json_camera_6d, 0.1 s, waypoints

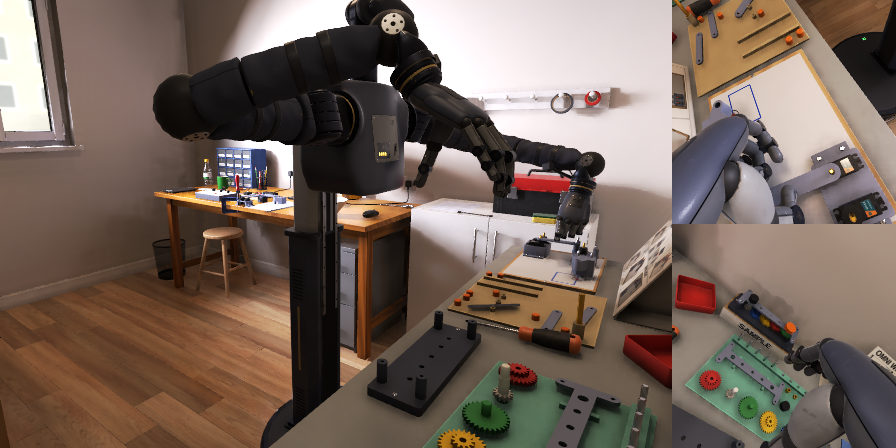R 171 -57 576, 0 97 23, 81 13 -57, 96, tips 15 -12 123, 21 106 124, 4 106 125, -13 107 122, -28 104 102. L 647 39 1218, -1 83 56, 53 -47 71, 15, tips 18 -26 107, 17 -68 108, 6 -43 74, -10 -40 65, -21 -39 59. Base. Camera 388, 0 -97 -22
{"right": {"position": [0.171, -0.057, 0.576], "rotation": [0.587, -0.182, 0.789, 0.810, 0.133, -0.572], "gripper": 0.096, "thumb": [0.015, -0.012, 0.123], "index": [0.021, 0.106, 0.124], "middle": [0.004, 0.106, 0.125], "ring": [-0.013, 0.107, 0.122], "little": [-0.028, 0.104, 0.102]}, "left": {"position": [0.647, 0.039, 1.218], "rotation": [-0.851, -0.299, 0.432, 0.525, -0.470, 0.710], "gripper": 0.015, "thumb": [0.018, -0.026, 0.107], "index": [0.017, -0.068, 0.108], "middle": [0.006, -0.043, 0.074], "ring": [-0.010, -0.040, 0.065], "little": [-0.021, -0.039, 0.059]}, "base": [0.000, 0.000, 0.000]}

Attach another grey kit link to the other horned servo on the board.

{"right": {"position": [0.171, -0.057, 0.576], "rotation": [0.587, -0.181, 0.789, 0.810, 0.132, -0.572], "gripper": 0.096, "thumb": [0.015, -0.012, 0.123], "index": [0.021, 0.106, 0.124], "middle": [0.004, 0.106, 0.125], "ring": [-0.013, 0.107, 0.122], "little": [-0.028, 0.104, 0.102]}, "left": {"position": [0.602, 0.056, 1.095], "rotation": [-0.987, -0.147, 0.065, 0.121, -0.409, 0.905], "gripper": 0.015, "thumb": [0.017, -0.026, 0.108], "index": [0.017, -0.068, 0.108], "middle": [0.006, -0.044, 0.074], "ring": [-0.010, -0.040, 0.066], "little": [-0.021, -0.039, 0.059]}, "base": [0.000, 0.000, 0.001]}
